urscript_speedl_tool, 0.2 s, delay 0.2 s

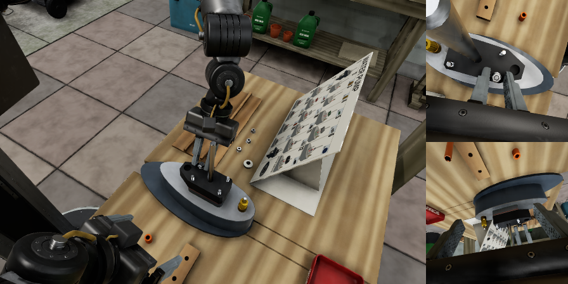R -87 477 160, 35 81 47, -80 0 60, 110. L 0 522 363, -19 90 -39, -90 0 43, 22. Base. Camera 1468, 4 77 63, 100 -5 0

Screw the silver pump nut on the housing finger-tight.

speedl(in_tool([0.000, 0.000, 0.000, 0.00, 0.00, 0.00]), a=5) # right
rq_move(1) # right
speedl(in_tool([0.002, 0.007, 0.000, 0.32, -0.02, -0.67]), a=5) # left
rq_move(204) # left
set_base([0.000, 0.000, 0.00])
